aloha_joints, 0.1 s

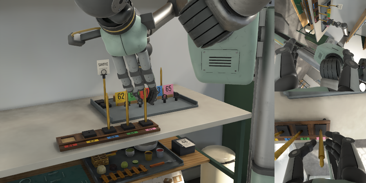R joints 105 55 -122 130 -70 -6 -63, 384 -262 138, 0 0 -100, -71 -70 0, 25, tips 0 -20 145, 23 22 146, 0 23 146, -23 22 147. L joints 55 143 -62 129 -40 85 -132, 205 366 450, 11 -88 -47, 24 -44 87, 126, tips 0 76 145, 23 -74 147, 0 -74 147, -23 -74 147. Torso joints 853. Base. Camera 14 925 527, 31 -91 -27, -95 -32 -3
[0.962, 2.488, -1.078, 2.256, -0.697, 1.475, -2.305, 1.00, 0.000, 0.076, 0.145, 0.023, -0.074, 0.147, 0.000, -0.074, 0.147, -0.023, -0.074, 0.147, 1.837, 0.966, -2.132, 2.274, -1.214, -0.102, -1.098, 0.20, 0.000, -0.020, 0.145, 0.023, 0.022, 0.146, 0.000, 0.023, 0.146, -0.023, 0.022, 0.147, 0.853, 0.000, 0.000, 0.000]

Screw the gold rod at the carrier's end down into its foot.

[0.962, 2.489, -1.078, 2.256, -0.697, 1.476, -2.306, 1.00, 0.000, 0.076, 0.145, 0.023, -0.074, 0.147, 0.000, -0.074, 0.147, -0.023, -0.074, 0.147, 1.839, 0.968, -2.131, 2.275, -1.216, -0.101, -1.095, 0.12, 0.000, -0.011, 0.145, 0.023, 0.022, 0.147, 0.000, 0.018, 0.147, -0.023, 0.022, 0.147, 0.853, 0.000, 0.000, 0.000]
